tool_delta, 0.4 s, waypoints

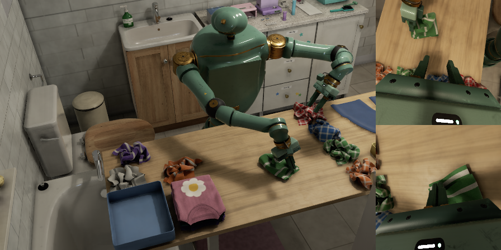R 369 1213 1214, 34 92 -18, -88 25 -40, 2. L 487 1043 1414, -53 82 -21, -25 8 96, 45. Base. Camera 1243, -4 62 79, 100 7 0

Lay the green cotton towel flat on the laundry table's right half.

R502510474503503492498 L500500500 B500500500
